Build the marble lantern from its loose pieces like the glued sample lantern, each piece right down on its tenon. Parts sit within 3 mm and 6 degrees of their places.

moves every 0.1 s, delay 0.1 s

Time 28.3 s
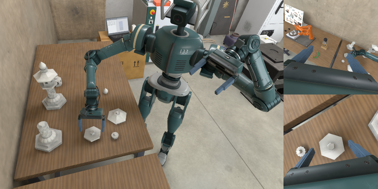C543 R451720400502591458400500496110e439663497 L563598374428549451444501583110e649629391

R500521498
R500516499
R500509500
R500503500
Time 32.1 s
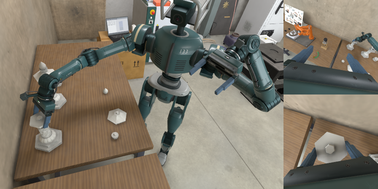C543 R393689389471591469426500567087e440648474 L563598374428549451444501583110e649629391

R500500500
R500499500
R500499500
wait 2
R500499500
R500501500499500500500
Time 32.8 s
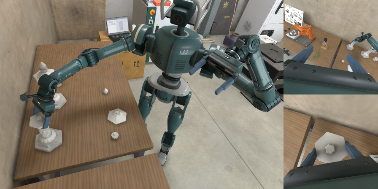C543 R393690389471591469425499567087e440648474 L563598374428549451444501583110e649629391

R500502500
R500503500
R501504500
R501505500
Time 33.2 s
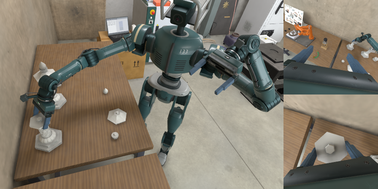C543 R393691389472590468425500567087e440648474 L563598374428549451444501583110e649629391

R500504500
R500504500
R501504500
R501505500
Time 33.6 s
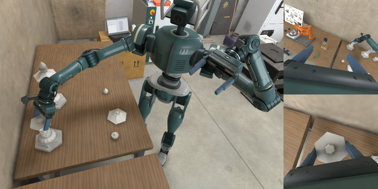C543 R393694389472590468425500567087e441649474 L563598374428549451444501583110e649629391

R500505500
R500508500
R500500500
hold
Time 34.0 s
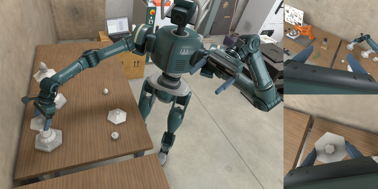C543 R393694389471590468425500567087e441650474 L563598374428549451444501583110e649629391

hold
hold
hold
hold
R500500500500500500521
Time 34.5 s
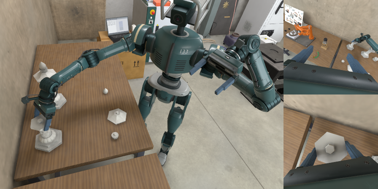C543 R393694388471590468425500567087e441650474 L563598374428549451444501583110e649629391

hold
hold
hold
hold
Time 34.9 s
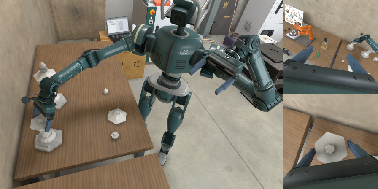C543 R393694388471590468425500567108e441650474 L563598374428549451444501583110e649629391

hold
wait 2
R500491500
R500481501
R501475505
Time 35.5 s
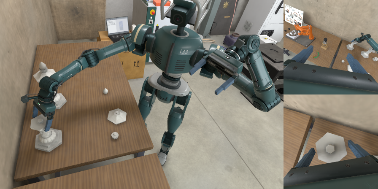C543 R393691388471590468425500567108e440649474 L563598374428549451444501583110e649629391

R503474510500502500476
R507482521500504500500
R511494534500507500500
R513502544500509500500
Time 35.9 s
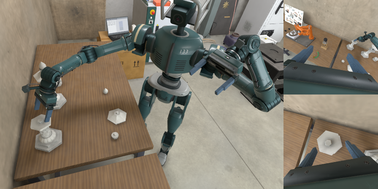C543 R396682395470590469428500570088e437647480 L563598374428549451445501583110e649629391

R515505549500511500500
R516507550500513499500
R516508551501514499500
R516509551501515499500
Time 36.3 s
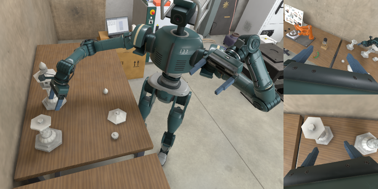C543 R403684417464590474442500582084e433648501 L563598374428549451445501583110e649629391

R516510551501516500500
R516510551500516500500
R515510551500517499500
R513511552501517499500
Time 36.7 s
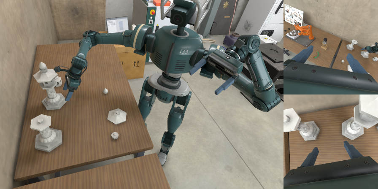C543 R411688439458590484463500593084e433642521 L563598374428549451445501583110e649629391

R510511553501517500500
R504511553500518500500
R498510553500517499500
R491510552501517499500
